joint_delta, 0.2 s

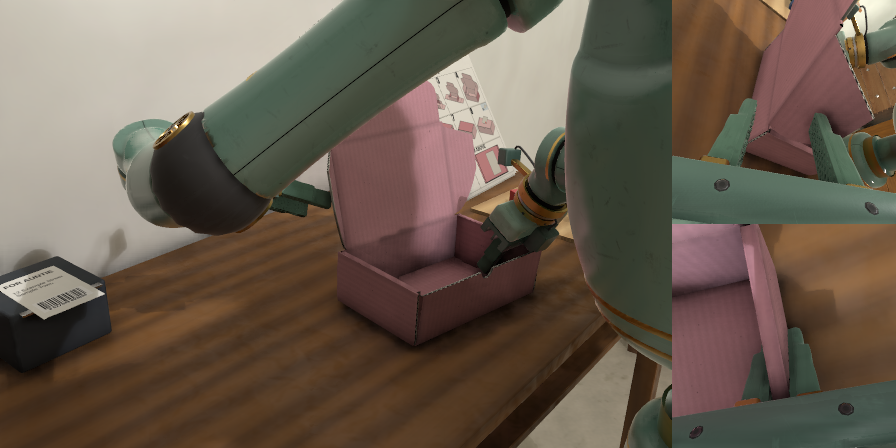R joints 24 17 -68 102 25 -92 87, 388 -23 20, 51 10 -85, 18 -98 -1, 9. L joints 30 46 -33 74 149 -97 -37, 436 244 144, -6 -91 -41, -87 -15 47, 47. Torso joints 391. Base. Camera -317 619 463, 81 -44 -38, -48 -88 0

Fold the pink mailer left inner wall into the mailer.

R498500488488468520505491 L502495498506489510504500 B500500500
